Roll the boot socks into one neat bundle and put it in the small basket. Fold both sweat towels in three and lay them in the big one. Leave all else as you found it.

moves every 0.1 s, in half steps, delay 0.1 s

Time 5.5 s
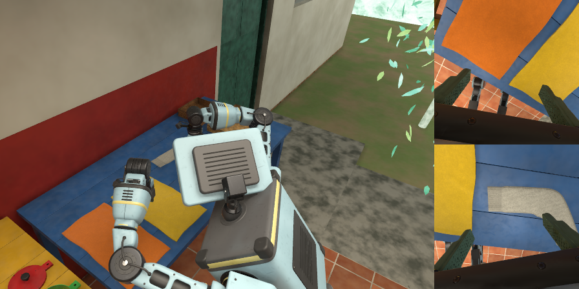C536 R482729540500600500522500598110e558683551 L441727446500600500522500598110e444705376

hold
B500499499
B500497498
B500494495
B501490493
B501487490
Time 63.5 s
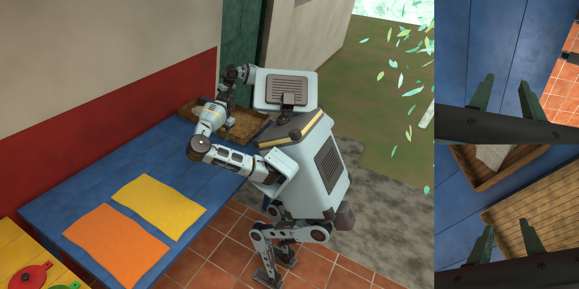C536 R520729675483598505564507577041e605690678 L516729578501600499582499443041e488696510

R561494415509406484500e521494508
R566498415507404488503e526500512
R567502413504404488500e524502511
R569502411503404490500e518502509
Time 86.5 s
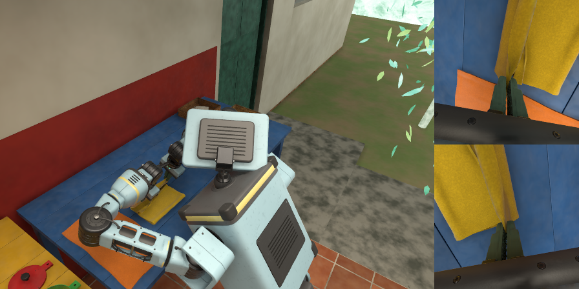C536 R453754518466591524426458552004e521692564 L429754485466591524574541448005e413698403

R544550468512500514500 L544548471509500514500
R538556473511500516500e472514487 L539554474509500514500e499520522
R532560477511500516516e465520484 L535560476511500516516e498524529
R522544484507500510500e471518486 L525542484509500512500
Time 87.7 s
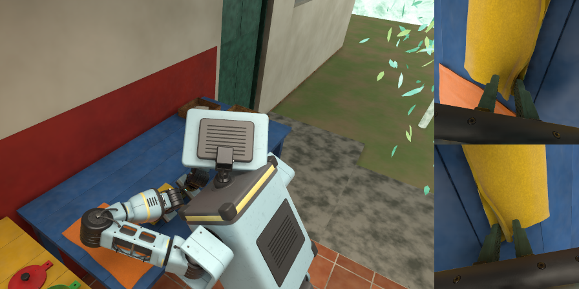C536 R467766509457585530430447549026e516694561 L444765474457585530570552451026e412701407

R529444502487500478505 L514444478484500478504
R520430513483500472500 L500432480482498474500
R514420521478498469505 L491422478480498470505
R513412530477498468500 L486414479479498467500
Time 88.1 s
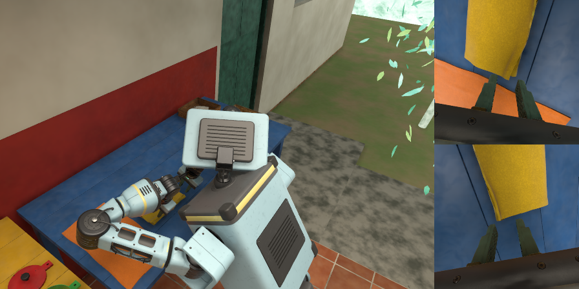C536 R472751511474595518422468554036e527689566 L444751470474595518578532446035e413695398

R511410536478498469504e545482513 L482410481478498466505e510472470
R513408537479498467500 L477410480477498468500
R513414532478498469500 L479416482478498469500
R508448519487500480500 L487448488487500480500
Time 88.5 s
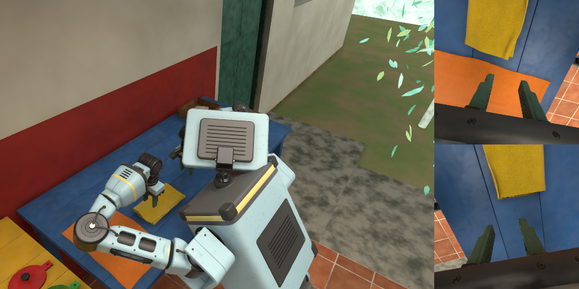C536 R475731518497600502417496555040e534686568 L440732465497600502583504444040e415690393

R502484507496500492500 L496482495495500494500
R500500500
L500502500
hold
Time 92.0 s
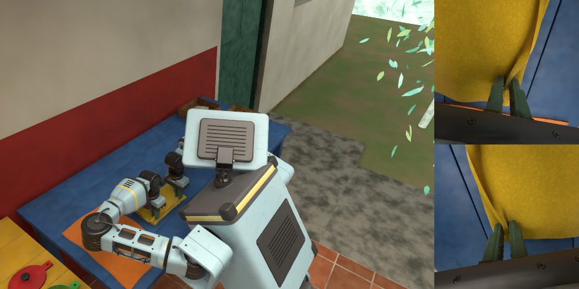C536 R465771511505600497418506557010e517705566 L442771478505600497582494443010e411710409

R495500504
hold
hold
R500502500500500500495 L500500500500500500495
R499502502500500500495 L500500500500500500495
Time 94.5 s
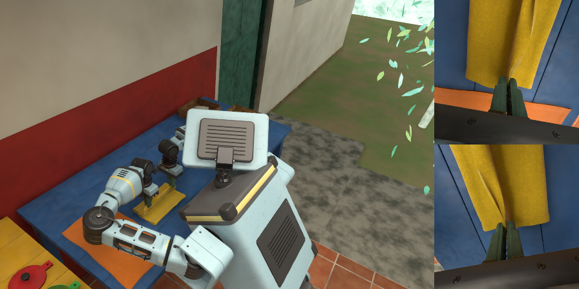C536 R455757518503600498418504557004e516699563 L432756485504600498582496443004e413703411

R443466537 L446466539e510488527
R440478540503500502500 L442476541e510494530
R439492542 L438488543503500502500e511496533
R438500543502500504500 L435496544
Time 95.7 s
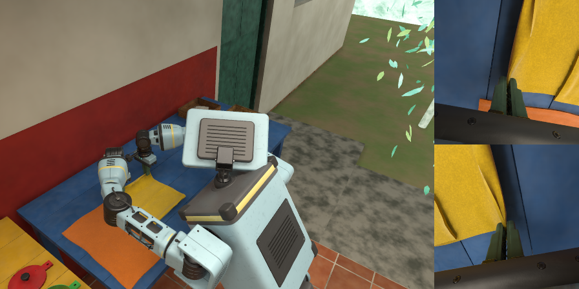C536 R419767543498600501418498557004e497710548 L396767510499600501582501443004e422713437

R480540513 L480544513502500504500
R495516504
hold
R500500500
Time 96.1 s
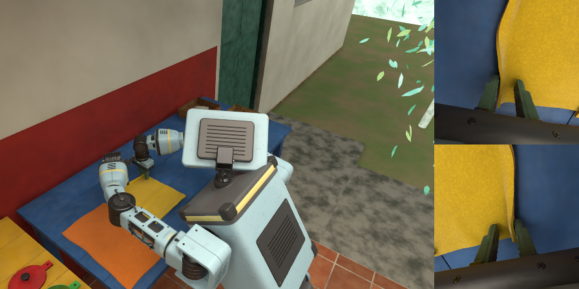C536 R417772545498600502418497557026e495714546 L394772512498600502582503443026e423716439

L500502500
hold
hold
hold
R501470498504500505500 L500472500502500504500
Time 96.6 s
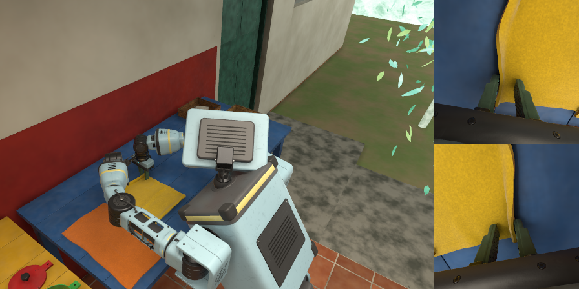C536 R417773545497600502418497557026e495714546 L394772512497600502582503443026e422716439

R504444495506500509503 L502446497504500508500e491460478
R518436486506500509500e530450527 L518438486506500509500
R538450473504500505495 L539450474505500506497
R559460461 L560460460
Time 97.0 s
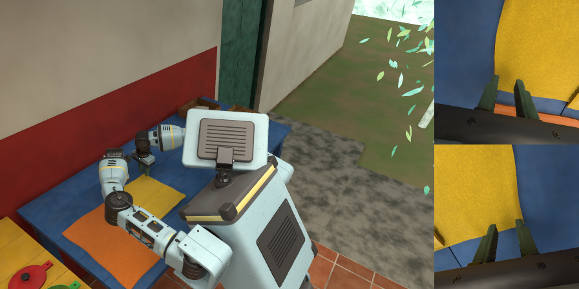C536 R419762542492599506418490557029e501705552 L396762510492600505581509443026e419708431

R574470451500500500493 L577470450500500500495
R585478443498500499500e550468537 L587480443500500497500
R588488439496500495496 L590488440496500495496e486478445
R591504438496500492500 L591502438493500492500
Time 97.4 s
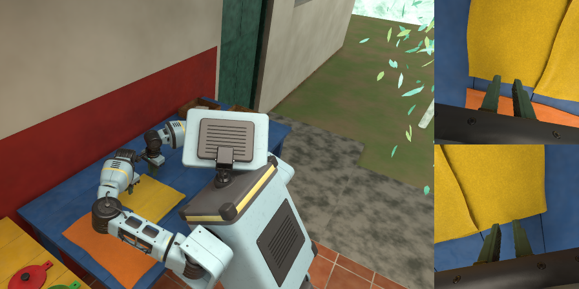C536 R435756532491599506418489557016e512698560 L413757499492599506581510443016e414703417

R591516438494500491496 L593512439493500490496
R593526439491500488500 L592522437493500490500
R587526443491500488500e521504516 L585524436493500490500e493504470
R555518463 L553516459
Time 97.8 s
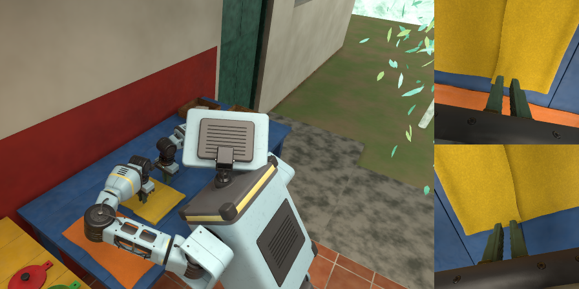C536 R455760518497600502418497557012e518699564 L432759485497600502582503443012e412703409

R521506486 L519506484
L503502500498500496500
hold
hold
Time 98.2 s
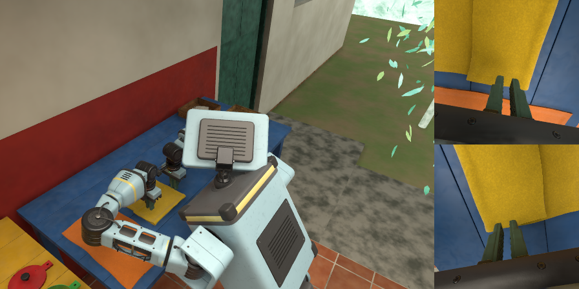C536 R460761515499600501418499557012e518699565 L436761482500600500582500443012e412703409

R457494528502500501507 L457496528502500504507
R413490557505500506514 L414492555504500508514
R393490570506500509500e467504478 L394490568506500509500e510500537
R396488570506500509507e465502474 L394488568507500510507e512498541
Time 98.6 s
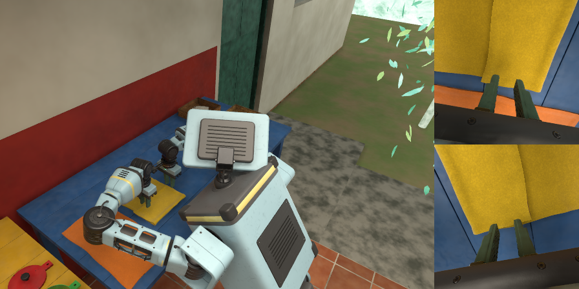C536 R448760523497600502418496557026e514700562 L425760489497600502582503443026e413704414

R401484569507500510500e461504469 L397484568507500510500e511500548
R403486567507500510507e456510465 L400486568506500509507e519502554
R403490567506500509500e452510457 L404490566506500509500
R407490565507500508500 L411490563507500510500
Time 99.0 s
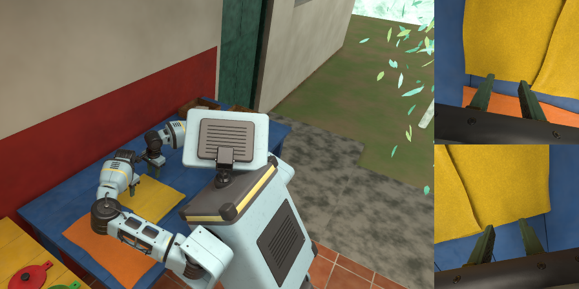C536 R427757537491599506418489557040e504702554 L403757504491599506581511443040e417705426

R435490547505500506500 L438492543
R473494520 L473494520
hold
R500500500
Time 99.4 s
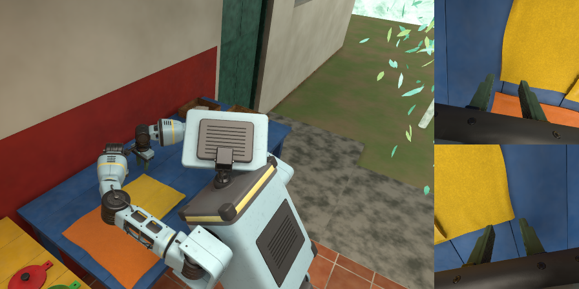C536 R416755545488599508419485557040e499703549 L393756511488599508581515443040e420706433

hold
R496518502498500496500 L496518502498500496500
R495540504494500491500 L495540504494500491500
R493556502492500487500 L493558502491500486500
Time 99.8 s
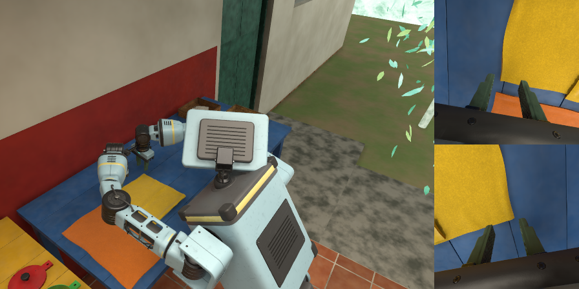C536 R416758545489599507419487557040e497706547 L393758511490599507581513443040e421709435

R492560501491500486500 L493560500491500486500
R492558501491500486500 L493558500490500487500
R490554503490500487485 L493554500490500487485
R497540500494500491500 L498538499494500491500
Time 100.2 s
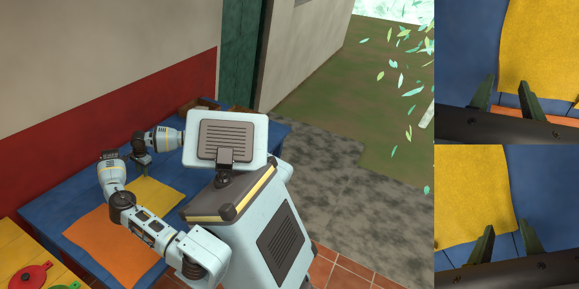C536 R414770546500600500418500557040e489716538 L391770512500600500582500443040e426717444

R506520495498500496473 L504518495498500496476
R510504493 L509502492
R511506496 L510504493e487490478
R510506497 L506504495e490490483
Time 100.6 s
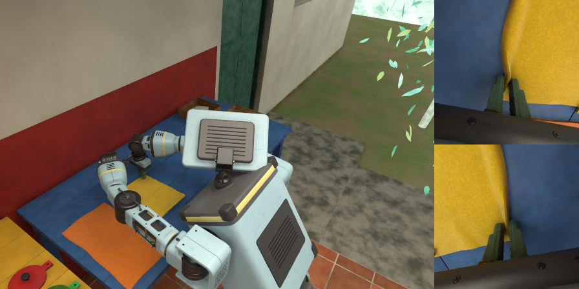C536 R415774545503600498418503557010e490717539 L392774511503600498582496443010e425718442

hold
hold
R502506501500500500495 L500502500500500500495
R502504501500500500495 L500502500500500500495
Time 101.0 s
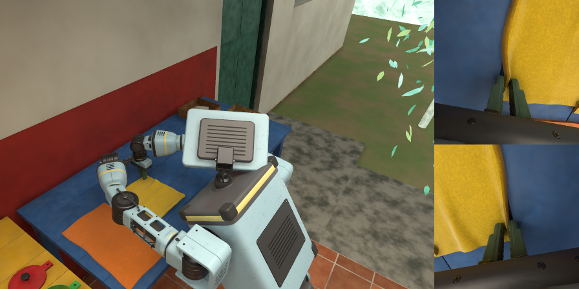C536 R416774544503600498418503557009e491717540 L393774510503600498582497443009e424717441

hold
L500504500
hold
R502506501501500498490 L500504500500500500490
hold
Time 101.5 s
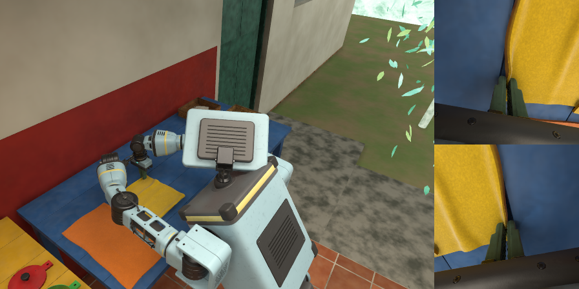C536 R416774544502600498418503557005e491716540 L393774510503600499582497443004e424717441

hold
hold
hold
R509482494504500505500 L508478493501500506500
R521458486507500510500e541456555 L518452486506500512500
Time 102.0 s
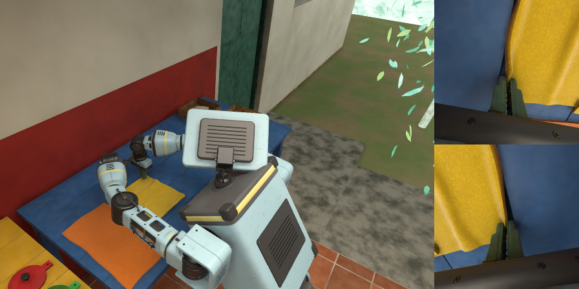C536 R416773544503600498418503557004e493715543 L393774510503600499582497443004e423716439

R533438479509502514500e553442562 L531436478509500514500
R539432474511502516500 L542436471510500513500
R547436470511500516500 L545440466512500514500
R552442467511500516500 L548446466511500516500
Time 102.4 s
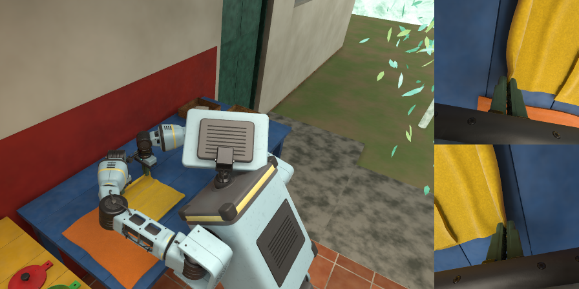C536 R423761539492599506419490557004e504704554 L400761505492600506582510443004e416706424

R556452462511500516500e551454533 L553454465511500516500
R560462460511500516500e550456527 L557460463511500516500
R561476458511500516500e546466525 L559472461511500516500
R563488459511500516500e542474521 L561488461509500514500
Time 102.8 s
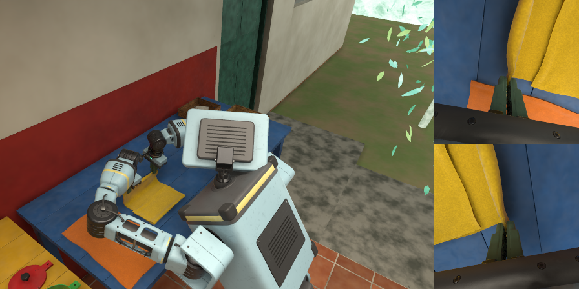C536 R435751531480597514421475555004e515695561 L412751497480597514580524444004e414700411

R563502459509500514500e534478515 L563502459509500514500
R562514457509500514500 L564514458511500516500
R557522457511500516500 L561522458511500516500e498492473
R554532461511500516500 L555532459511500516500e501494486
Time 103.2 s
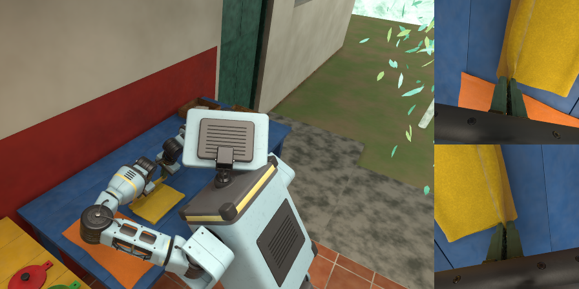C536 R448752522469593522424462553004e520691563 L426753488469593522576538447004e413697404

R551540465511500516500 L550540463511500516500e499502494
R546546469511500516500 L547550467509500514500e495518506
R538552473511500516500 L540556473509500514500e496528519
R534558478511500516516 L534560475511500516516e496530525
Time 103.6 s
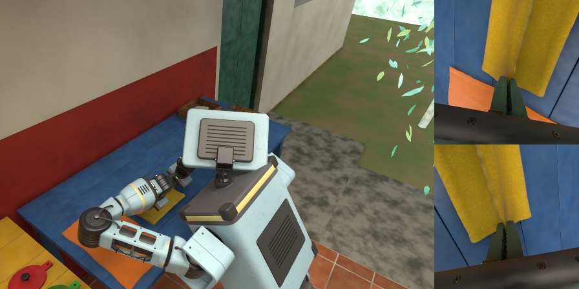C536 R459761514458586529429449549003e518693562 L436762480459587529571550451004e412700405

R525544486507500510500 L522546481509500512500
R512520494504500505500 L510522490504500505500
L501504498
hold
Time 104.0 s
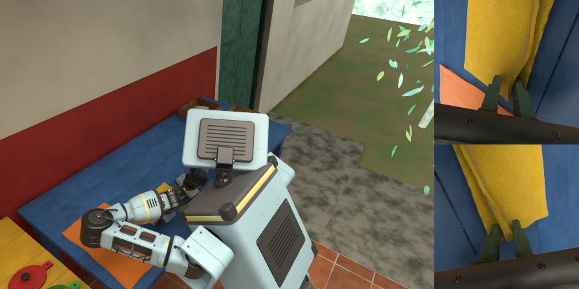C536 R463769512453582533433442547020e514696561 L440769477453582533567557453019e412704408

hold
R501500498500500497500 L503500500498500499500
R516498489493500490505 L516496489493500490505
R530496480487500480503 L528492479487500480503
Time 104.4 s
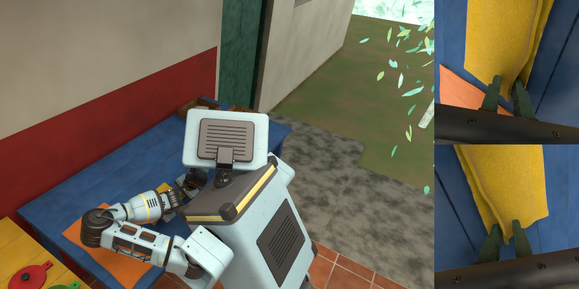C536 R463769511454583532432444547021e515696561 L441769477454583532568556453020e412703407

R532488477486500479500 L532484477486500479500
R526478479487500480503 L527476480486500482504
R520460490489500484500 L514460485489500484500
R516444502491500486504e536468512 L502442487491500486504
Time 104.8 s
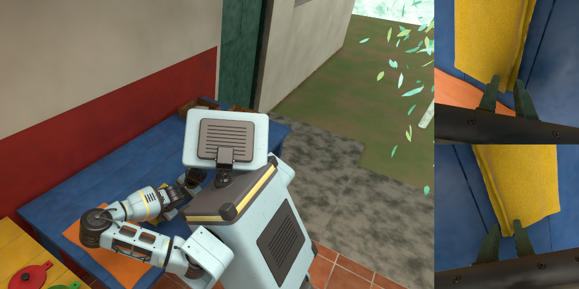C536 R470765507467591524425459552027e518693563 L447765472467591523575541448027e412700404

R514428515488498483500e550470517 L492426484488500483500
R512418524486498479505e556474522 L485416484484498478505
R513412532484498475500e552484521 L479412482484498475500
R514406538482498471504e539504521 L478410479482498471504
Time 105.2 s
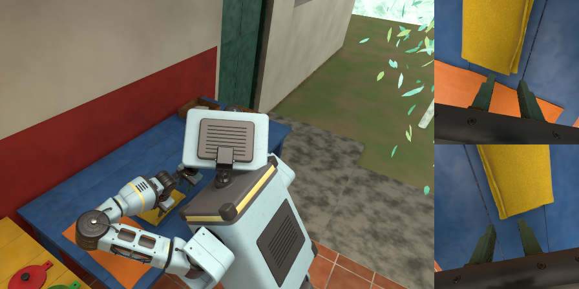C536 R473749511479597514420475555036e529688567 L444749469480597514580525445036e414693396

R515406541480500470500e526508515 L477408478480498470500
R514414538482500471500 L479412482482498474500
R508446523490498483500 L486446489489500484500
R502480507 L495482496
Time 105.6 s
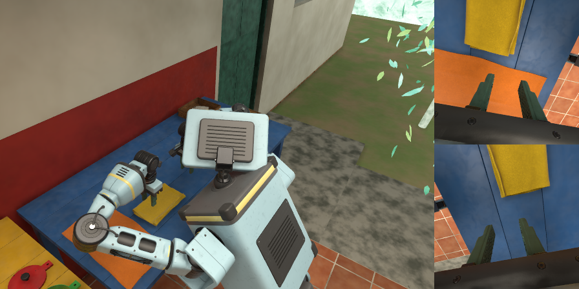C536 R476730519499600500417499556040e534688569 L440730465499600501583501444040e415690393

hold
R500502500500502500500
hold
R499500502500500500500
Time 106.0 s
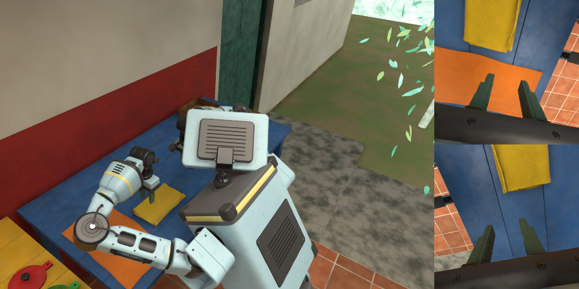C536 R476729519500600500417500556040e533688569 L440729464500600500583500444040e415690393

B500501500
B500504500
B500508500
B500513500
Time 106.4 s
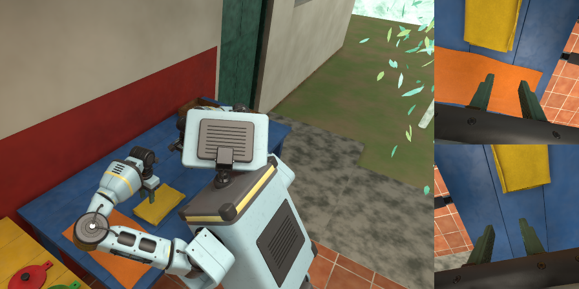C536 R475729518500600500417500555040e532688567 L439729464500600500583500444040e414690392

B500518499
R500500497 B500522499
B499525499
B499528500
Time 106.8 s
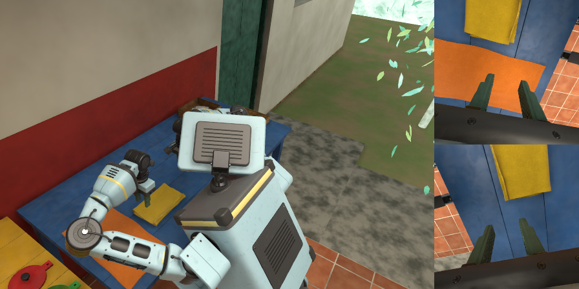C536 R471729512500600500417500556040e528688560 L435729457500600500583500444040e409690384

B500531499
L498500499 B500534499
B500536499
B499537499
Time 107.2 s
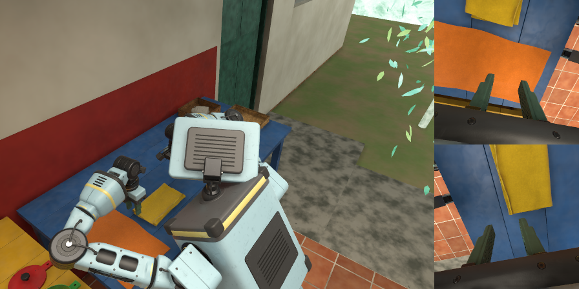C536 R464729500500600500417500556040e520688548 L427729446500600500583500444040e401690373

B499537499
B499538499
B500538499
B500537499
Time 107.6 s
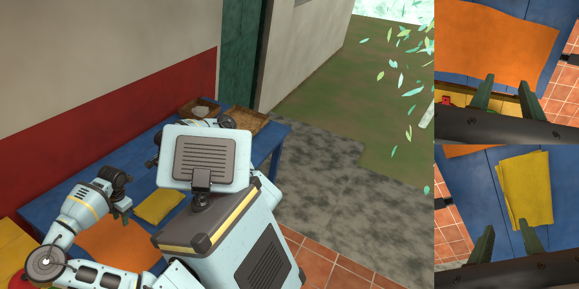C536 R455729487500600500417500556040e512688534 L418729433500600500583500444040e392690359

B500535499
B499533499
B499531499
B500529500
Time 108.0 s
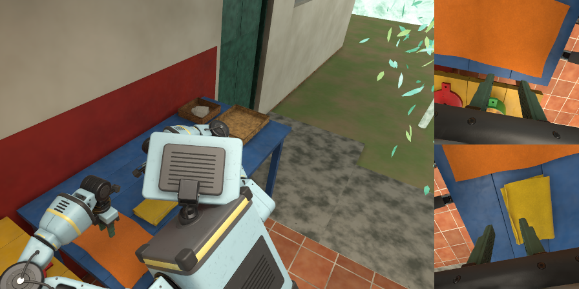C536 R447729474500600500417500556040e504688522 L410729420500600500582500443040e384690348

B500525500
B500521499
B500517499
B500513500
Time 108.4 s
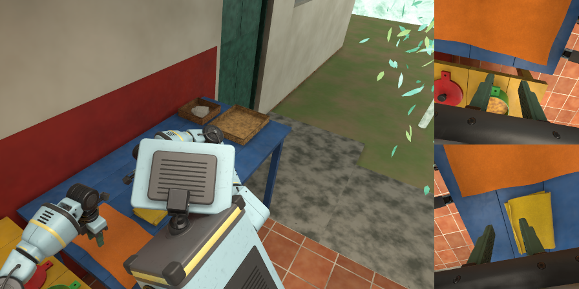C536 R441729466500600500417500556040e499688514 L404729412500600500582500443040e378690340

B500509500
hold
hold
hold
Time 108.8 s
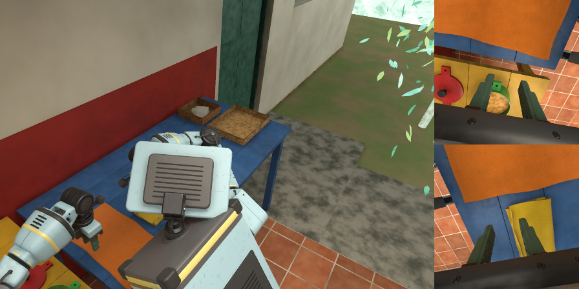C536 R439729463500600500417500556040e498688512 L402729409500600500582500443040e377690338

hold
hold
hold
hold
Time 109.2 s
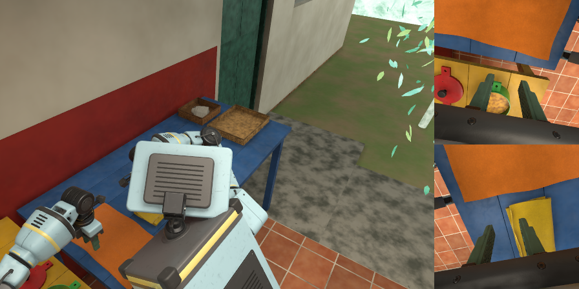C536 R439729463500600500417500556040e498688512 L402729409500600500582500443040e377690338

R518528476 L528528496
R533558449500502500500 L556556489
R538570439498502499500 L568568486498502499500
R537568440e479510494 L567568487
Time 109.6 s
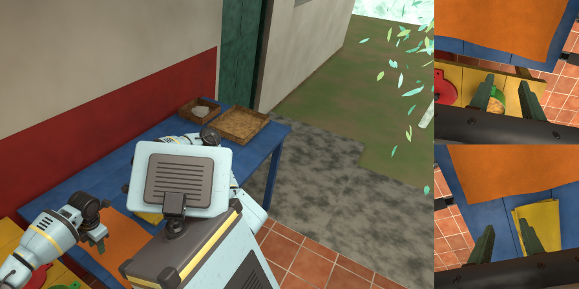C536 R444737457500600500418500557040e496690513 L410737408500600500582500443040e376692340

R536568442498502499500 L568568489
R537568440 L570566487500502497500e499510532
R535566439498502499500 L568568489
R535562443 L561564488
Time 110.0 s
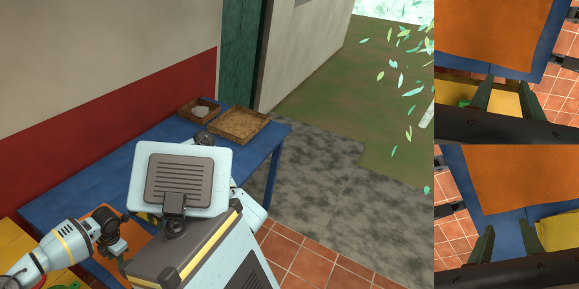C536 R452751444500600500419501558040e488693510 L425751405501600500581499442040e376695347

R522538464 L538540493498500499500
R508512489
R500500500
hold
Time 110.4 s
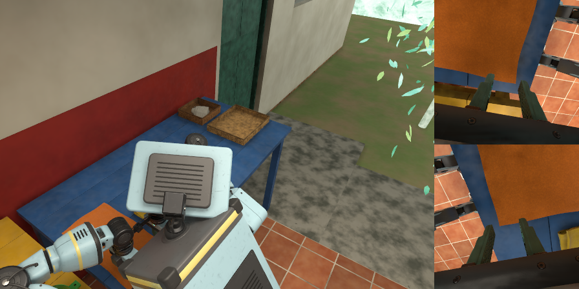C536 R455758437501600499419501558040e485694509 L432759404501600499581498442040e376697351

L500500500
hold
R501512498 L501512498
R502532497502500501500 L504532498503502502500
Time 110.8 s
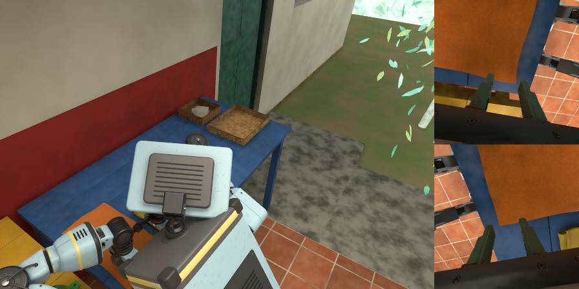C536 R455759437501600499419501558040e484695509 L432759404502600499581498442040e376697351

R504546498503500502500e485516496 L505546496
R504550498502500504500e487518498 L506548495502500504500
R504548498502500504500e485520496 L505548494502498504500
R504548498504500505500e482520494 L506548495502500504500
